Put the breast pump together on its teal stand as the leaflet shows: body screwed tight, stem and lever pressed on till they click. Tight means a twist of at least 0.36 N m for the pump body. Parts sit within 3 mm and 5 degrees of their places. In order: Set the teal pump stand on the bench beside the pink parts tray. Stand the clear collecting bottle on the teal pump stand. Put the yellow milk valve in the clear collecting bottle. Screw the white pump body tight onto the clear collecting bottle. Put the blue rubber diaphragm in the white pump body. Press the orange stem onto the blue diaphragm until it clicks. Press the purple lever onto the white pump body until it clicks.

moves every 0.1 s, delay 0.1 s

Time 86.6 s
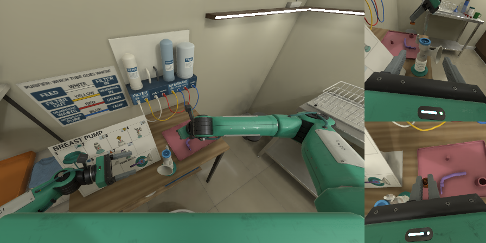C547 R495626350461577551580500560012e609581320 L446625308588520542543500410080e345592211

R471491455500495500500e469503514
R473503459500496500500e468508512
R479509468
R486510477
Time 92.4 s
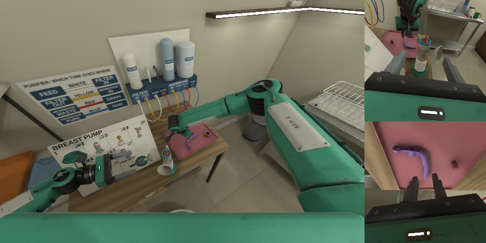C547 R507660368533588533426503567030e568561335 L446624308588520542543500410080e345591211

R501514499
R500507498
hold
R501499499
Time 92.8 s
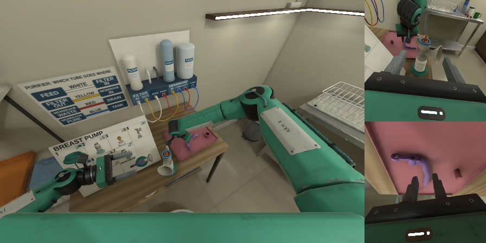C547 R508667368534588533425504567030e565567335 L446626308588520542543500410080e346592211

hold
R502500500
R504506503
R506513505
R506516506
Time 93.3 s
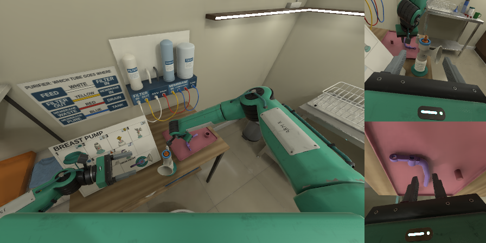C547 R509669369534588533425504567030e565568335 L446626308588520542543500410080e346592211

R506516505
R505512503
R504508502
R502505501
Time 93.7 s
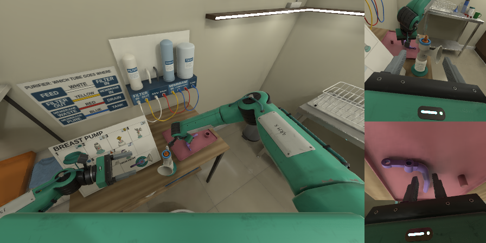C547 R510675372534588533426504567030e565572334 L446626308588520542543500410080e346592211

R501503500
hold
hold
R501499499500500500470
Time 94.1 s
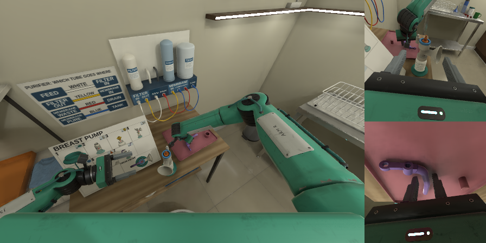C547 R511677372534588533425504567030e565573334 L446626308588520542543500410080e346592211

hold
hold
hold
R501498500
R501493500
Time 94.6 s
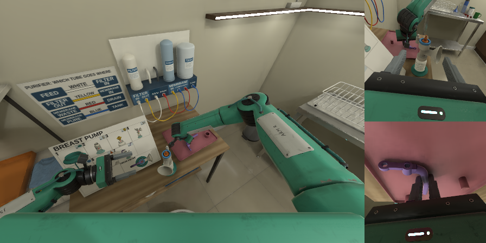C547 R511677372534588533425504567014e564573334 L446626308588520542543500410080e346592211

R501488500
R501484499
R502484498
R501489498
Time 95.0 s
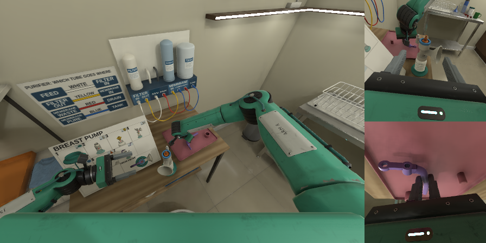C547 R511673372534588533425504566014e566571334 L446626308588520542543500410080e346592211

R501495499
hold
hold
R500490499501501502500
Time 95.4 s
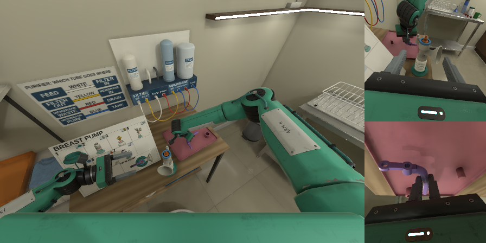C547 R511670372534588533425504567014e566569334 L446626308588520542543500410080e346592211

R499479498501502506500
R493469495503504518500
R487464492504508532500
R482461487502510541500
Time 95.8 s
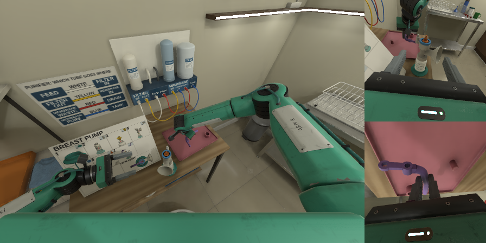C547 R509661371519592535429489570014e574564334 L446626308588520542543500410080e346592211

R478462483499511546500
R474466477495511548500e564520475
R472468473491511548500e558531471
R471473468487509547500e546539470
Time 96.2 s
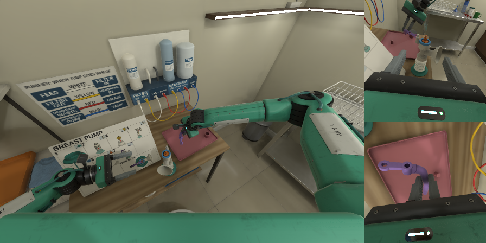C547 R498645363464587532462454581014e601565327 L446625308588520542543500410080e345592211

R470476465485507546500e537541470
R470482464484504541500e522539476
R471486465485502535500e511535482
R478491473490501522500e502527489
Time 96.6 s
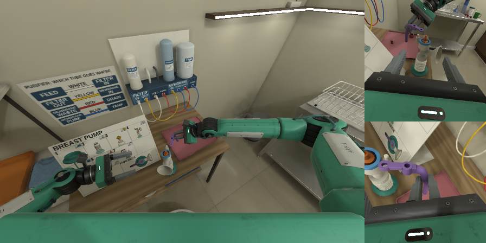C547 R485636349421557521498462592014e616582315 L446625308588521542543500410080e345592211

R485495481495500511500e499521493
R491498487e497514496
R495500492
R498500494
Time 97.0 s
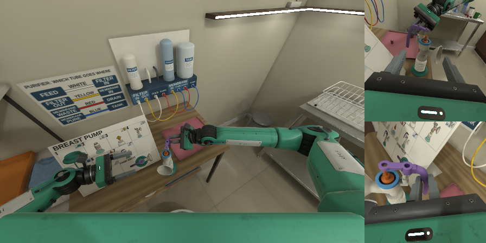C547 R480634342413546518503469595014e617591311 L446625308588520542543500410080e345592211

R499499496
hold
R500499498
hold
hold
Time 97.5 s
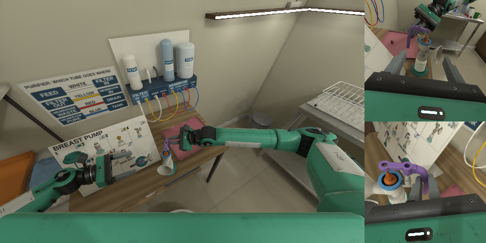C547 R479635341413546518503469595014e616593311 L446625308588520542543500410080e345592211

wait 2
R501504499
R501508500500499501500
R501508499
R500504499
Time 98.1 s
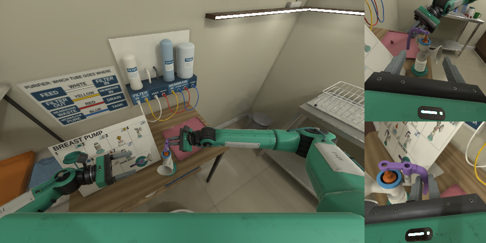C547 R479637341412545517502469595014e616594311 L446625308588520542543500410080e345592211

R500504498
R501504499
R501505499
R500505498
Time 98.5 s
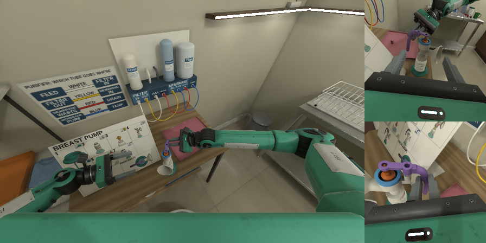C547 R479639341412545517502469595014e615594311 L446625308588520542543500410080e345592211

R501505498
R501505499
hold
R501502499
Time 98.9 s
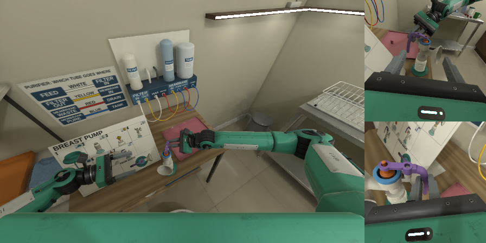C547 R479641341412545517503469595014e615595311 L446625308588520542543500410080e345592211

R501500499
R501497499
R501495499
R501494499
hold
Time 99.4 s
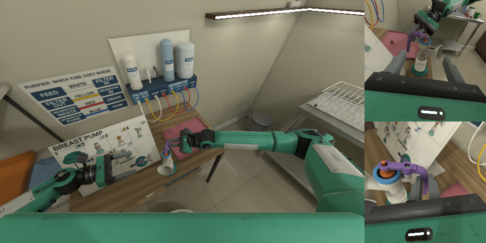C547 R479640341412545517502469595014e615595310 L446625308588520542543500410080e345592211

hold
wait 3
R500498498
hold
hold
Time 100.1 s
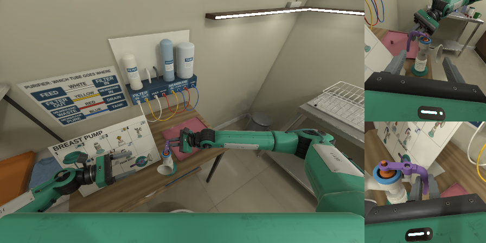C547 R479639341412545517502469595014e615595310 L446625308588520542543500410080e345592211

hold
R501501499
R501503499
R501503499
R501501499500500500515
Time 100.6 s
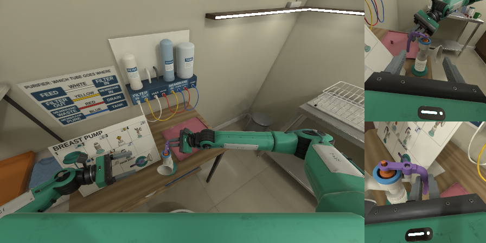C547 R479640341412545517502468595014e615595310 L446625308588520542543500410080e345592211

R501499498499500500510
R501499498
R501499499500500500500
R502499499
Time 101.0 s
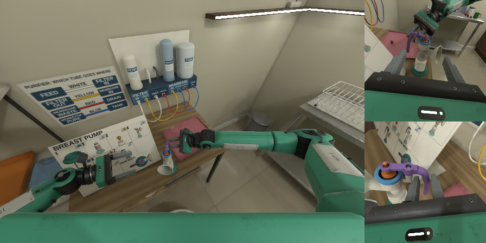C547 R479641341412545517502469595024e615595311 L446625308588520542543500410080e345592211

R507496498
R514492496500500500505
R522484494e519478496
R529476493500500500540e526469493
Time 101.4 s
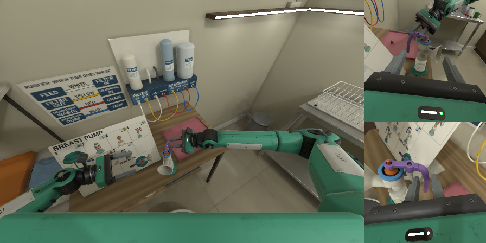C547 R483638340413545517502469595029e618593309 L446625308588520542543500410080e345592211

R531471492500500500540e527464491
R530472492500500500520e526462490
R525479493e520468491
R519487494e514475493
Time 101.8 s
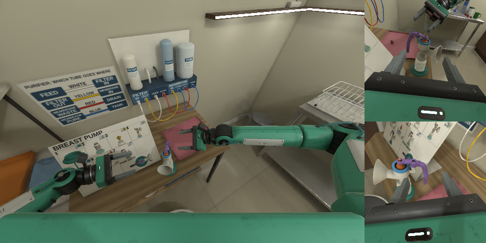C547 R495627338413545517503469595070e629580305 L446625308588520542543500410080e345592211

R513494496
R509498498
R504499498
hold
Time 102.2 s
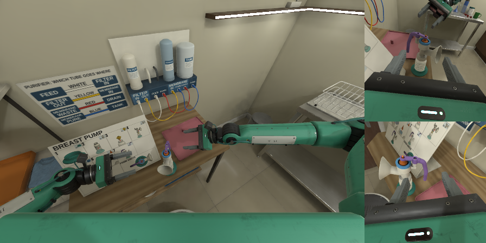C547 R500625337413545517503469595070e633572303 L446625308588520542543500410080e345592211

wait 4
R500500498
hold
hold
hold
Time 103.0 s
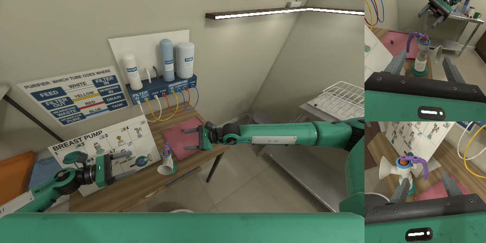C547 R500625336413546517502469595070e634572303 L446625308588521542543500410080e345592211

hold
hold
hold
hold
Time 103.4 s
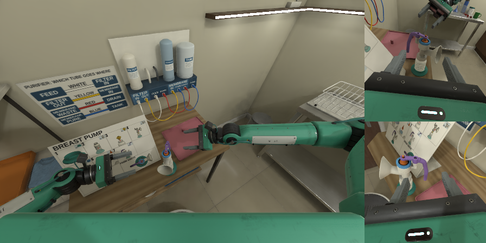C547 R500625336413545517502469595070e634572303 L446625308588521542543500410080e345592211

hold
hold
hold
hold
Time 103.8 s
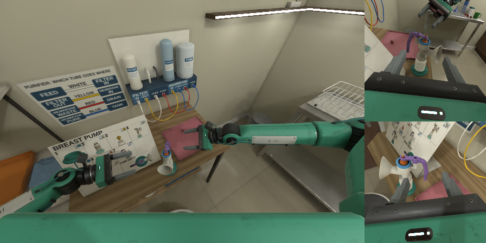C547 R500625336413545517502469595070e634572303 L446625308588521542543500410080e345592211

done
